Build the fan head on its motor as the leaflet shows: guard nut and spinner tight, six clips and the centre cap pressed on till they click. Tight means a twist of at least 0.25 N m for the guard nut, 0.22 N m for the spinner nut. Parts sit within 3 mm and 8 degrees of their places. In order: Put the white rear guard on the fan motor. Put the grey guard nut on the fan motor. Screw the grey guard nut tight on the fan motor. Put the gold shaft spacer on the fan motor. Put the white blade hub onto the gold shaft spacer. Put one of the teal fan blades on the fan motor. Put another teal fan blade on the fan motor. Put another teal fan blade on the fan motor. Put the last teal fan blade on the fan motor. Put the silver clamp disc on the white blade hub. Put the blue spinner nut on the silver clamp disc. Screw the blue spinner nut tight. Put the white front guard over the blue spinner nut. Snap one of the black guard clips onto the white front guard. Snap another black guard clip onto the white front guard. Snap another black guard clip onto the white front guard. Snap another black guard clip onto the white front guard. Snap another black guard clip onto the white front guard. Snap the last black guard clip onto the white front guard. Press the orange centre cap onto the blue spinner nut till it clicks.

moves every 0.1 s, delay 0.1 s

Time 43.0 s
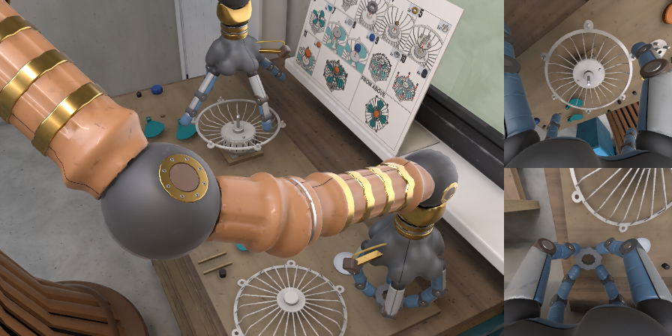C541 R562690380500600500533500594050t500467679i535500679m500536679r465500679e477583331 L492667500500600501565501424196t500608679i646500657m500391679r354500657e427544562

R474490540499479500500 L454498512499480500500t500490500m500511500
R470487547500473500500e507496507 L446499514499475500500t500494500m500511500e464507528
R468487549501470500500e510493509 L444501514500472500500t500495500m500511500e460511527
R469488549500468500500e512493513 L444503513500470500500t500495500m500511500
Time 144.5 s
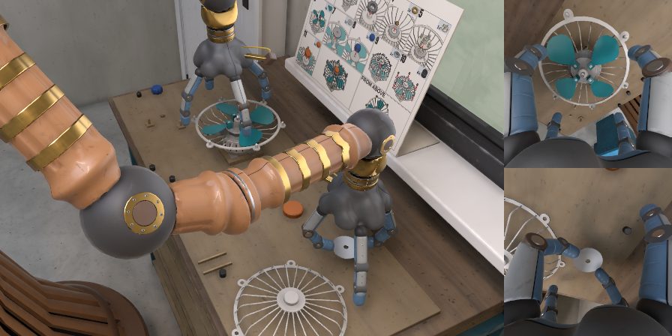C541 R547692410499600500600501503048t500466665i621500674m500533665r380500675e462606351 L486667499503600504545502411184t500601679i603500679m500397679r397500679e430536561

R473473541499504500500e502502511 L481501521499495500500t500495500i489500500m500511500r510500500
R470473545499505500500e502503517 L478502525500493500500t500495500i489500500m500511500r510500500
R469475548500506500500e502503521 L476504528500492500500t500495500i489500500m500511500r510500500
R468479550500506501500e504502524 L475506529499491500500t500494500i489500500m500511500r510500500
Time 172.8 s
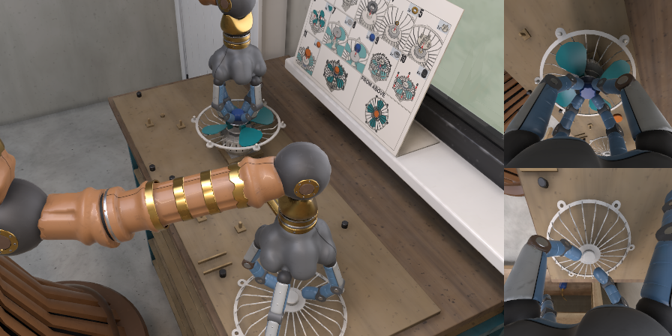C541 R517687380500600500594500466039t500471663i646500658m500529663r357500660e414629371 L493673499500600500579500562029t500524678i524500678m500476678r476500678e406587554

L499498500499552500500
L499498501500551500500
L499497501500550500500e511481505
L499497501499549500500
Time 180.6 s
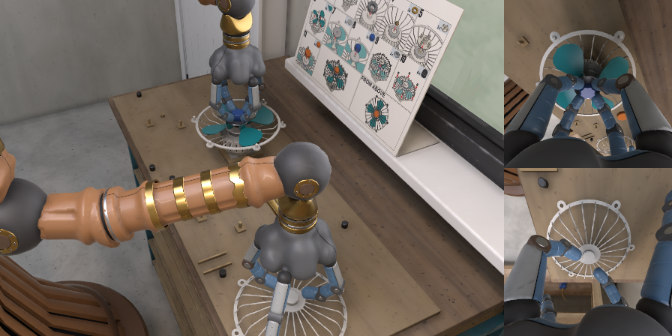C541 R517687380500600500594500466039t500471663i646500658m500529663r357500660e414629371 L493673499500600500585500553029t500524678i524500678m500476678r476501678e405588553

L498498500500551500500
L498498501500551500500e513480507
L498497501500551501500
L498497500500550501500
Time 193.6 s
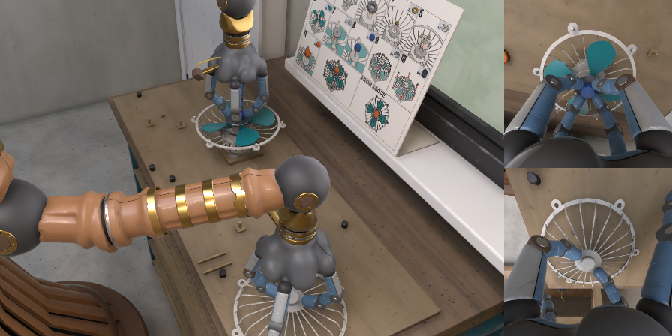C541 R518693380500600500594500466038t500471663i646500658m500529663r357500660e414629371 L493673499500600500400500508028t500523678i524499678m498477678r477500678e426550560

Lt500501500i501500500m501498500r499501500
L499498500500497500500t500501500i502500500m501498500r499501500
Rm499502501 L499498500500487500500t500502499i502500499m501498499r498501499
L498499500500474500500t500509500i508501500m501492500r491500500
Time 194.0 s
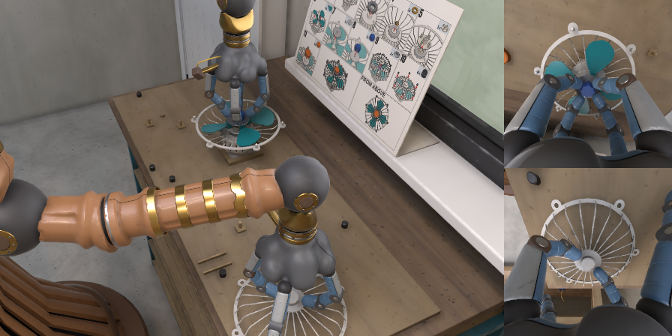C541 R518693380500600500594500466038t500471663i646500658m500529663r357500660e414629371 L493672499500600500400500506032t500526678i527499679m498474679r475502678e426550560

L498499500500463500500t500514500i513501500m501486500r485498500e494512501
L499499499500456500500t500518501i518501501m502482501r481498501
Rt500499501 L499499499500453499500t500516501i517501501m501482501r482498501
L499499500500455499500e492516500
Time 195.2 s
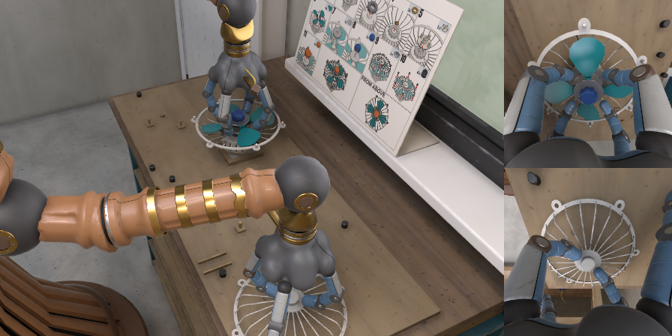C541 R518693380500600500594500466038t500471663i646500658m500529663r357500660e414629371 L493678499500600500459500409080t500550679i550500679m500450679r450500679e421563559

L499499501500493500500
L499499500500493500500
Rt500499500 L499499500500492499500
L499499500500492499500
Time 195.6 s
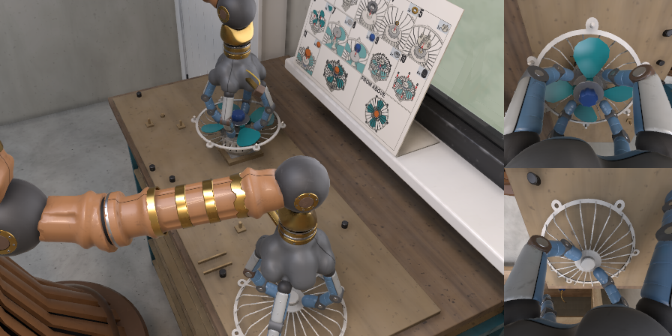C541 R518693380500600500594500466038t500471663i646500658m500529663r357500660e414629370 L493679499500600500469500405080t500550679i550500679m500450679r450500679e420564559

L499499500500493500500
L499499500500494500500
hold
Rt500500501m500501501
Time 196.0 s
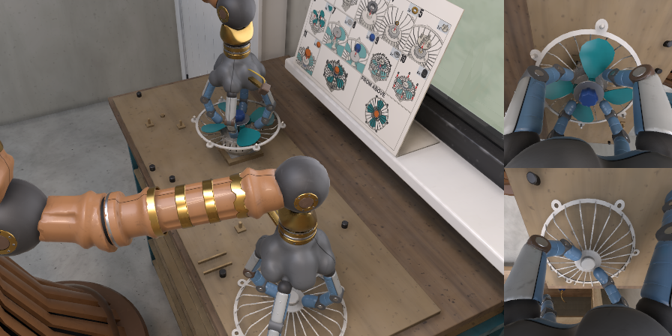C541 R518694380500600500594500466038t500471663i646500658m500529663r357500660e414629371 L493679499500600500479500402080t500550679i550500679m500450679r450500679e420565559

hold
hold
L499499499500498500500
L499499499500496500500e499506498
Rm500500501
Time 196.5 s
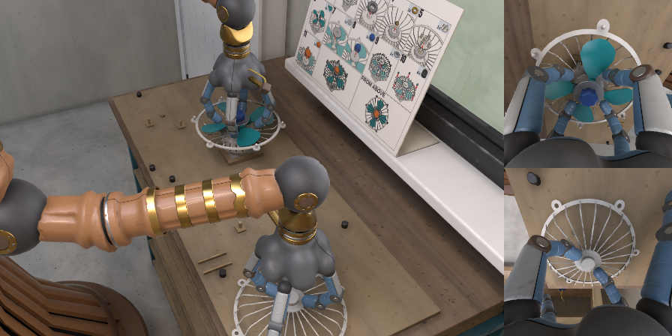C541 R518693380500600500594500466038t500471663i646500658m500529663r357500660e414629371 L493679499500600500482500402080t500550679i550500679m500450679r450500679e419565559

hold
hold
Rt500500501r497500497
R499502500t500506500m500494500 L499499500500503500500
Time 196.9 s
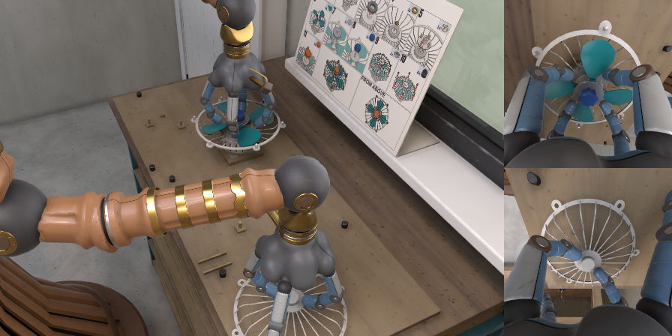C541 R518693380500600500594500466038t500471663i646500658m500529663r357500660e414629370 L493679499500600500484500401080t500550679i550500679m500450679r450500679e419566559

Rt500511500m500488500 L499498500500507500500
Rt500511500m500488500 L499496500500507500500
Rt500501500m500498500r497500497 L499492500500506500500
Rt500500498i496500504m500497497r499500499 L499483500
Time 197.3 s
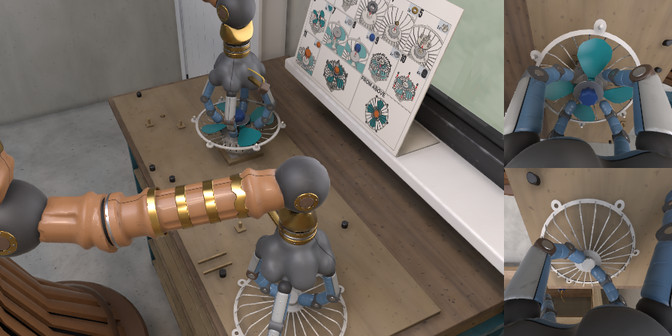C541 R518693380500600500594500466022t500479663i646500658m500521663r358500661e414629370 L493678499500600500477500403080t500550679i550500679m500450679r450500679e419565559

Rt500502496i492500506m500494494r503500503 L499476499500502500500
Rr506500505 L499476499
R498500500t500504498i492500506m500494497r508500506 L498481500
R498493500i492500506r508500506 L498489500
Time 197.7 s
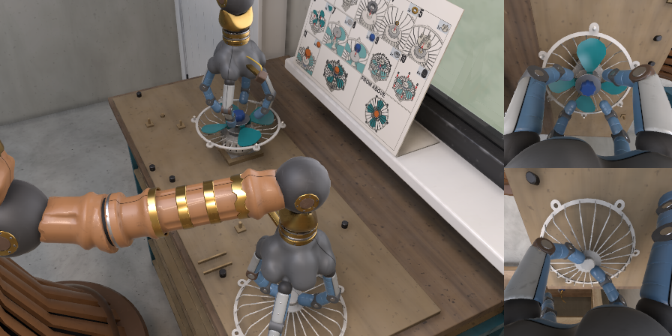C541 R518694380500600500594500466022t500479661i639500663m500521661r361500664e414629370 L493670499500600500473500404080t500550679i550500679m500450679r450500679e420560562

R498486500i492500505r506500504 L499496500
R499481500t500504498i492500505r505500503
R499481500i492500505m500494496
R499487500i492500505r505500503
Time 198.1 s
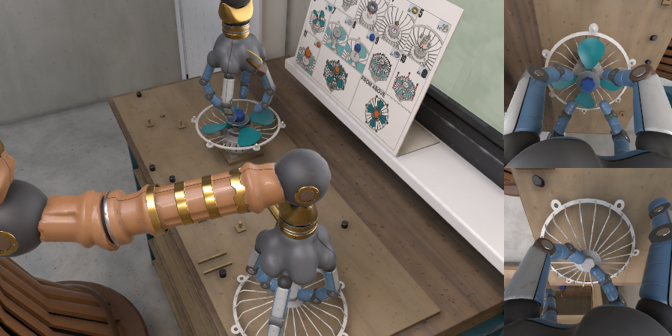C541 R518689380500600500594500466021t500480661i630500669m500520662r370500670e414629370 L493667499500600500473500404080t500550679i550500679m500450679r450500679e420558563

Ri491500505m500493496r506500503
Ri491500504r506500503
hold
R498498502t500505497i495500502r505500502 L497499501t500497500i497500500m500504500r503500500
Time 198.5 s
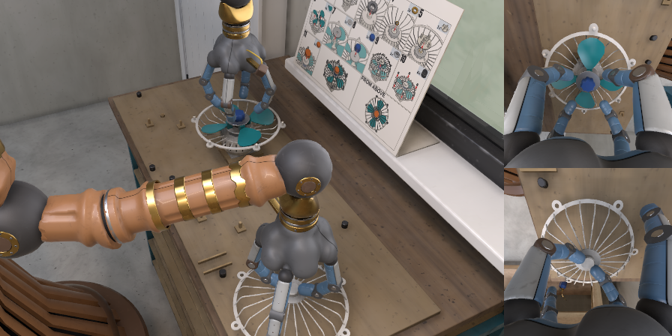C541 R518686380500600500594500466021t500480662i620500675m500520662r377500674e415629370 L493667499500600500473500404080t500550679i550500679m500450679r450500679e420558563

R496491510501499500500r505500502 L491495507500499500500t500492500i492500500m500509500r508500500
R493482521501498500500 L483491514500497500500t500488500i488500500m500513500r512500500
R491476535500497500500r504500502 L471494524500495500500t500488500i488500500m500513500r512500500
R489474546499495500500 L461502533500494500500t500488500i488500500m500513500r512500500e462502528
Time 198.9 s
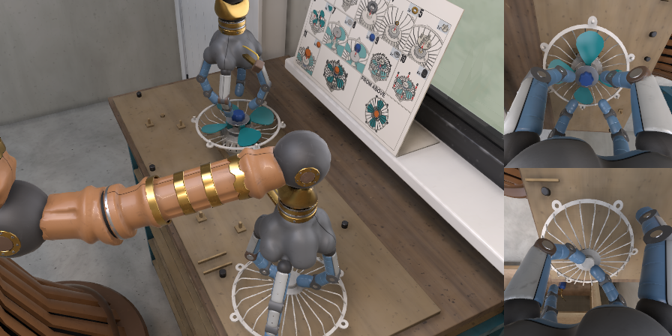C541 R517683384500600501594500467020t500480662i616500677m500520662r382500676e414629371 L490665502500600501475501403066t500543679i543500679m500457679r457500679e417557567

R488474552500494500500 L456507539500493500500t500488500i488500500m500513499r512500500e454505529
R487476555500494500500 L453510540500492500500t500488500i487500500m500513499r512500500
R486479556500493501500e522495493 L453513540500492500500t500495500i492500500m500506500r508500500
R486481557501493501500e527494493 L453515539500492501500t500495500i494500500m500505500r506500500
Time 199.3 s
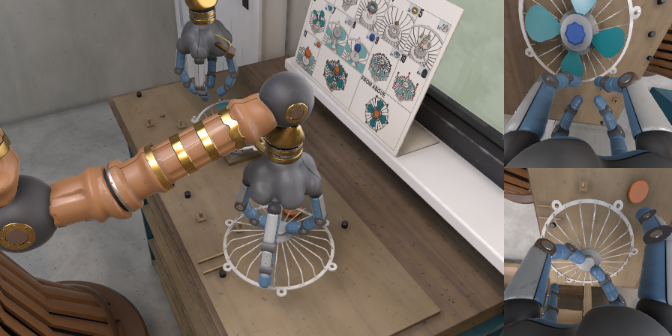C541 R512672406500600499597499475020t500480662i615500677m500520662r384500677e418628371 L472668518501600501486501401036t500528679i529500679m500472679r471500679e397558580

R488483556501493500500e531493496 L453514538500492501500t500498499i496500498m500503499r503500498
R487485558501492500500e534491500 L453514538500491501500t500494497i492500496m500508496r507500496
R487486559502492501500e537489505 L453515537500491501500t500499499i498500499m500502499r502500499
R486486559502492501500e537487511 L453517536500492501500t500497499i495500498m500504498r505500498
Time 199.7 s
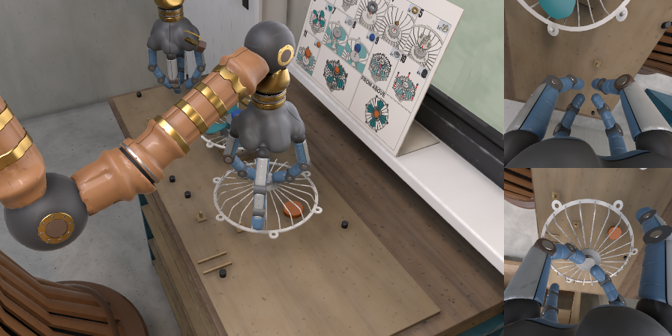C541 R507664432500600499599500486020t500480662i615500677m500520662r385500677e430626370 L452674536500600500499500400025t500522678i522500678m500478678r477500677e374558589

R486489559501492500500e536486516 L454519536500493500500t500496498i493500497m500506497r507500497
R487492559502492500500e535485521 L456521536500493500500t500494498i491500496m500509496r510500496
R488493559502493500500e534484526 L458522534501493500500t500496498r507500497
R489495560502493500500e532482531 L461521531501494500500t500505503i507500504m500493504r493500504
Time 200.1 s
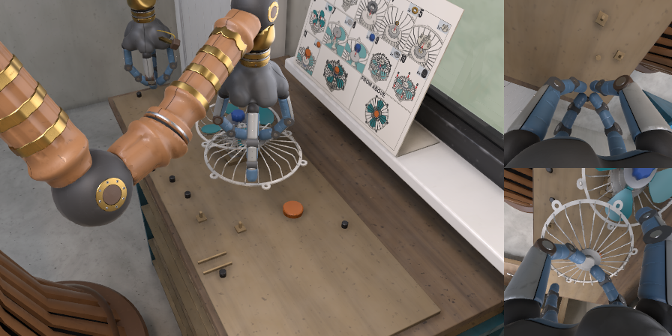C541 R501660459500600499600500498020t500480662i615500677m500520662r385500677e445620377 L432683553500600500510500401013t500518676i515500675m500485675r485500675e352558592

R488498559502493500500e528482535 L471517522500496500500
R487501557502493500500e523482536 L481512514500498500500t500505503
R487506551502493500500 L490506506501499501500
R490511542502495500500 L497500501
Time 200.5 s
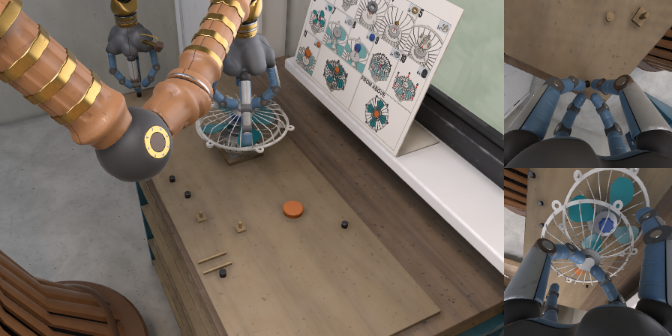C541 R496659486500600499600501508020t500480662i615500677m500520662r385500677e458612392 L419691564500600500516500401023t500522678i521500678m500479678r479500678e339559592

R494515526502496500500
R498516511 L500498498500500500500
R500510502502499500500 L500499498
R500503499
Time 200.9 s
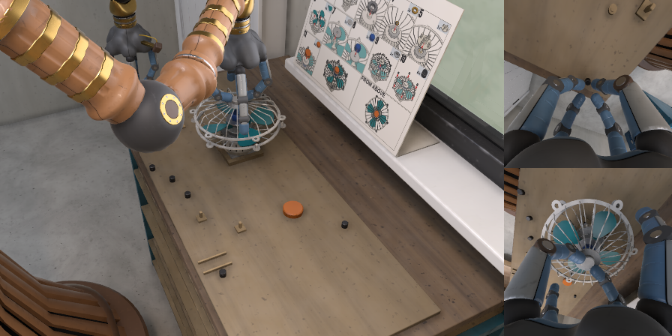C541 R493666499499600499599501514020t500480662i615500677m500520662r385500677e460609401 L418692564500600500517500401025t500522679i522500679m500478679r478500678e339559592

hold
R500499499501500500500
hold
R500499498
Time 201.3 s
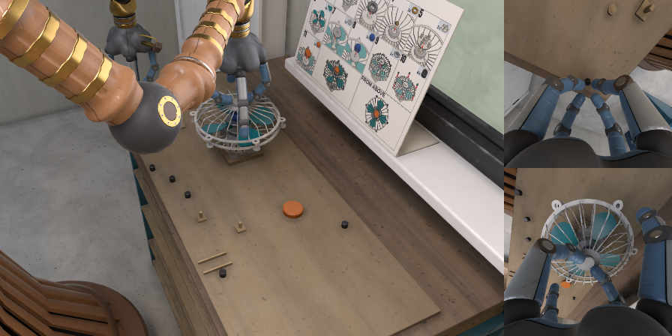C541 R493667499499600500599501515020t500480662i615500677m500520662r385500677e460609401 L418692564500600500517500401025t500522679i522500679m500478679r478500678e339559592

R501499497
R501499496 L500499498
hold
hold
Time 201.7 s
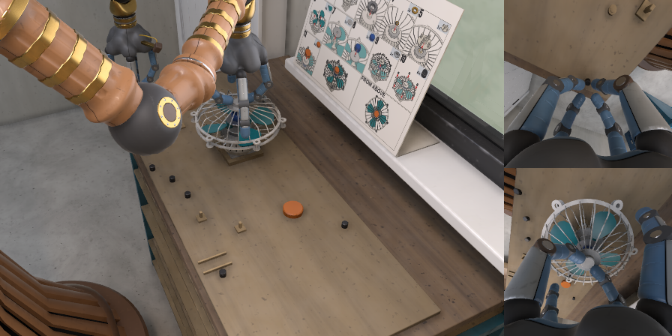C541 R493667499499600500599501515020t500480662i615500677m500520662r385500677e460609400 L418692564500600500517500401025t500522679i522500679m500478679r478500678e339559592

L500500498
R499499500500500499500 L501506498
R499500500 L501513498
R499500500 L500515498
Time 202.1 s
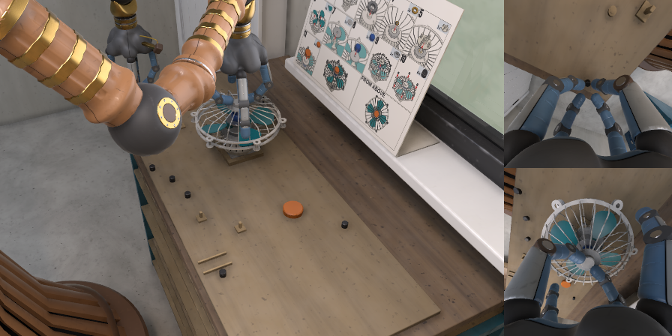C541 R493667499500600500599500515020t500480662i615500677m500520662r385500677e459609400 L419693564500600500517500401025t500522679i522500679m500478679r478500678e340560592

R499500500 L499512499
R499503499 L499506500
R499506499
R499506499501500499500 L499499498
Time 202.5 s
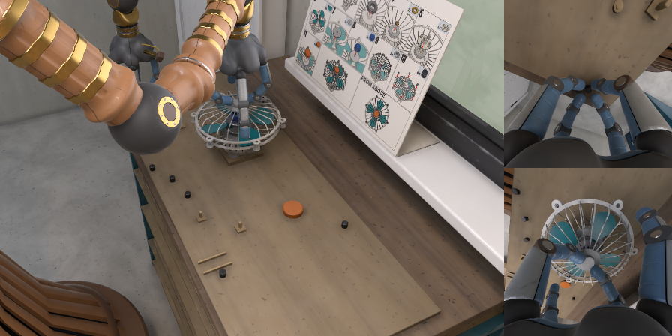C541 R493668499500600500599500515020t500480662i615500677m500520662r385500677e459609401 L419698564500600500517500401025t500522679i522500679m500478679r478500678e342563591

R500505499
R500503498
hold
hold
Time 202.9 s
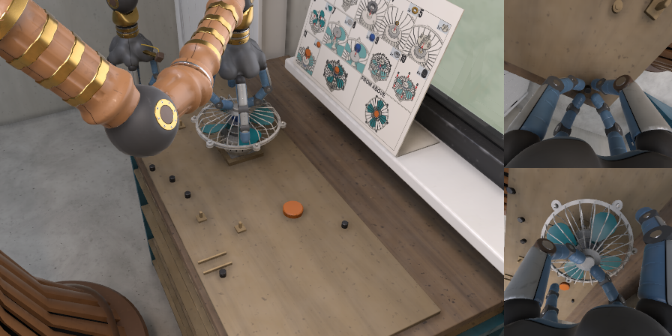C541 R493670499501600501599499515020t500480662i615500677m500520662r385500677e458610400 L419698564500600500517500401025t500522679i522500679m500478679r478500678e341563590

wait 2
R499499499t500503498m500494497 L500500498t500497500i498500500m500502500r502500500
Rt500501499m500498499 L501502498t500495500i496500500m500504500r504500500
Rt500499500m500501500
R499499499t500498500m500502500 Lt500495500i495500500m501505500r504500500
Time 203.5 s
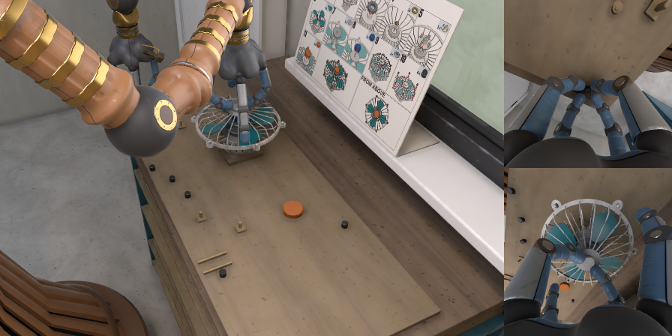C541 R493670499501600501599499515020t500480662i615500677m500520662r385500677e458610400 L419699564500600500517500401022t500520679i520500679m499478679r479500679e342563590

Rt500497500m500503500 Lt500495500i495500500m501506500r504500500
R499498499t500495500i509500496m500506500r491500496 Lt500495499i495500500r504500500
R500495499t500493500i516500491m500508500r483500491 Lt500494500i495500500m501506499r505500500
R500492498t500494501i522500488r483500490 Lt500497500i499500500m501507499r502500500
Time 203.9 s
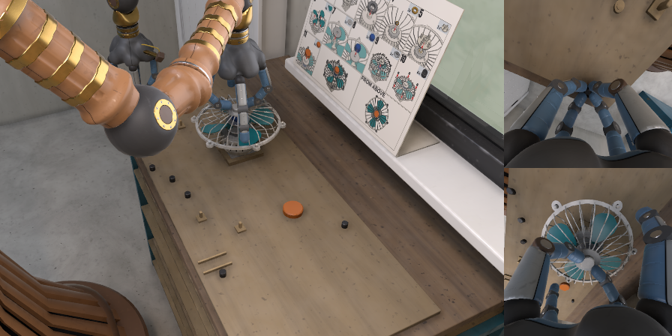C541 R493670500501600501599499515026t500477662i617500676m500523662r383500677e458610401 L419698564500600501517501401013t500515679i515500679m499482680r483500679e342563590

R499491498i520500487r484500489 Lt500500499r500500499
R499491498i515500489r486500489e507495502 L500502496t500497498i497501498m501504498r503500498
R500494499t500499500r488500491 L500499496t500495497i492501496m501506496r507500497
R500497499i503500497r492500493 L500495496i493500497
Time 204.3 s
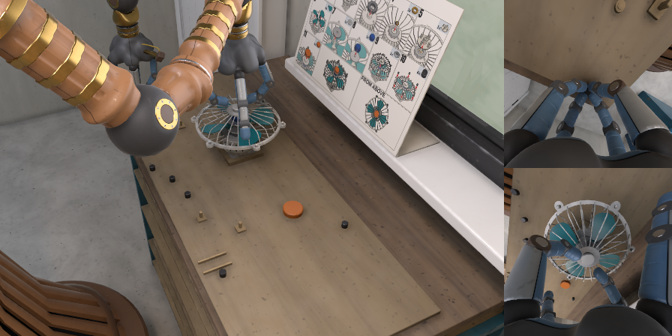C541 R493667499501600501599499515039t500471663i640500663m500529662r363500664e459609400 L419698565500600501517501402011t500514679i515500680m499483681r484500679e342563591

Rr496500496 L500490498t500495498
Rr498500498 L500488499
Ri503500497 L500492500r505501497
Rr499500500
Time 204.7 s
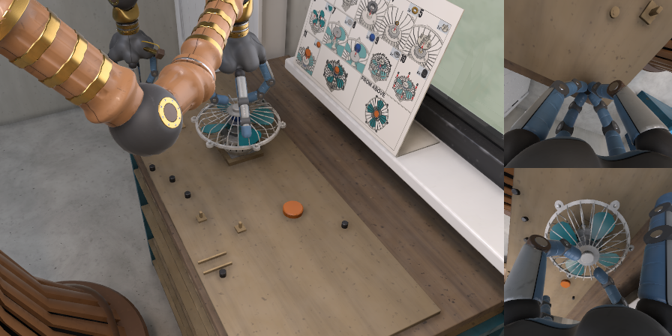C541 R493666499501600501599499515039t500470663i638500664m500529662r355500658e460609400 L419695564500600500517500401010t500513679i514500679m499484679r485500679e342561591

hold
Ri506500495
hold
hold
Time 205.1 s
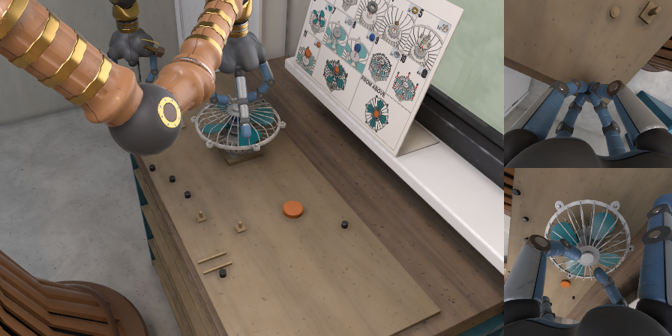C541 R493666499501600501599499515039t500470663i637500665m500529662r354500657e460609400 L419695564500600500517500401010t500513679i514500679m499484679r485500679e342560591

R499499499
Ri505500496
R499499499
Ri505500496
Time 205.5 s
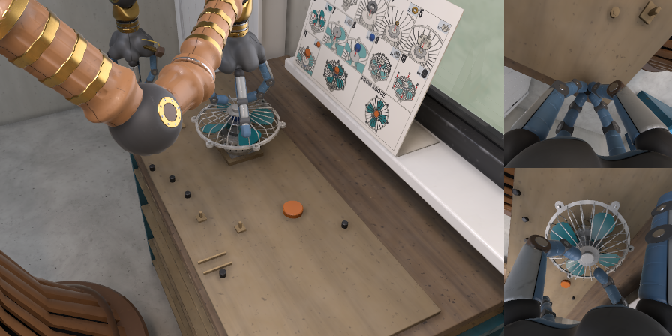C541 R493666500501600501599499515039t500470663i640500663m500529662r354500658e460609400 L419695564500600500517500401010t500513679i514500679m499484679r485500679e342560591

Ri503500497
Ri502500498
R499498492t500505500m500496500 L505497495
R499496480500499500500 L515493489500499500500
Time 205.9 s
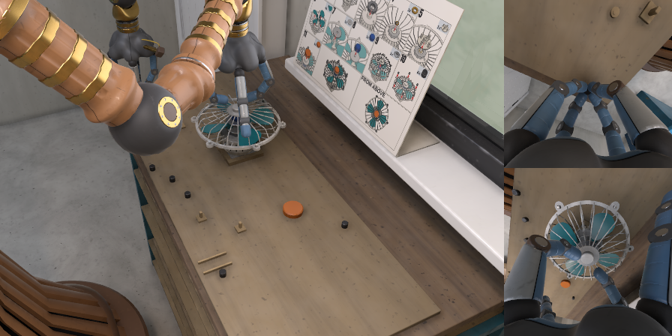C541 R493666500501600501599499515039t500470663i643500660m500529662r354500658e460609400 L419695564500600500517500401010t500513679i514500679m499484679r485500679e342560592

R499497465500498500500t500505500m500496500 L525489483500497500500e519508497
R498499451500496501500t500501499 L531487480501497500500
R497501445499495501500t500501500 L533486478501497500500i493501497m499505498r505501498
R496503446499496500500t500501499m500499499e474518467 L532486478500497500500
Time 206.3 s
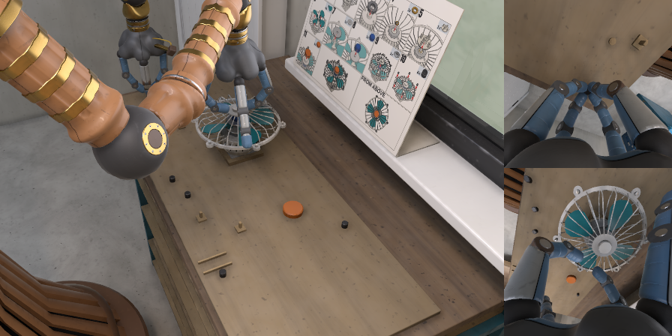C541 R492665486500600502598499518030t500476663i643500660m500525662r354500658e453615389 L429691558500600500520500402010t500513679i514500679m499484679r485500679e349563591

R495505449499496500500i499500500m500498499r503500503e466518474 L530486480500497500500
R495507450498495500500t500499500i503500497m500499500r500500499e456519485 L528486482500497499500
R495508452498495500500t500501500i501500499m500498499r502500502e448518496 L527486483500497499500
R495509453498496500500i501500499r503500503e446516503 L526487483500497500500
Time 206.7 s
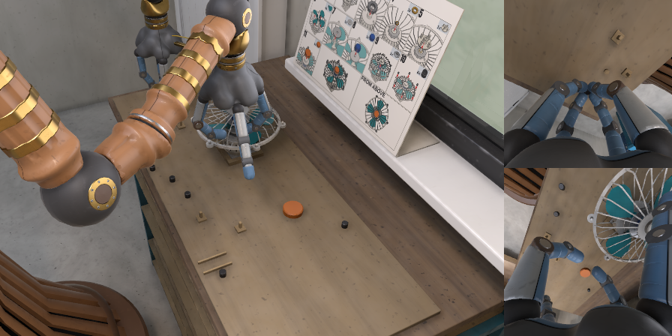C541 R491667464500600502597499525028t500476662i640500663m500524662r356500659e435624378 L443685549500600500525500403010t500513679i514500680m498484680r484500679e361564589

R496511454498496500500i499500500r508500506 L526487482500497500500
R496513454498496500500t500499501i506500495m500502501r498500498 L527487482500497500500
R497514454498496500500t500499501i504500496m500501502 L529486482500497500500
R497516453498495500500 L528485481500496500500
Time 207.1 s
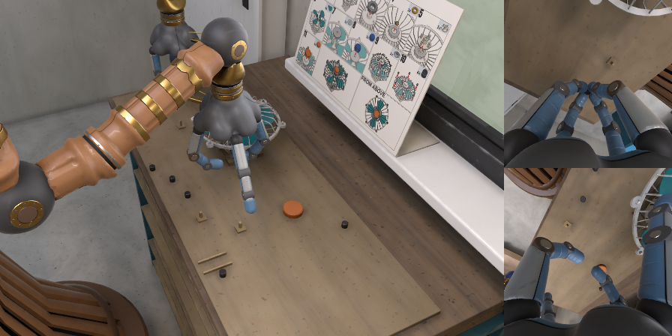C541 R489671444500600502595499531026t500477662i637500665m500523661r361500663e409630382 L455679542500600500529500404010t500513679i514500680m498484680r484500679e372565587

R496518451498495499500i505500496 L529485480500496499500e527503490
R495521448498495499500i503500497 L532484479501497499500e530503488
R496525446497495500500 L535482477501497500500e535501486
R496530448497495500500i505500496e482497511 L535486476500496500500
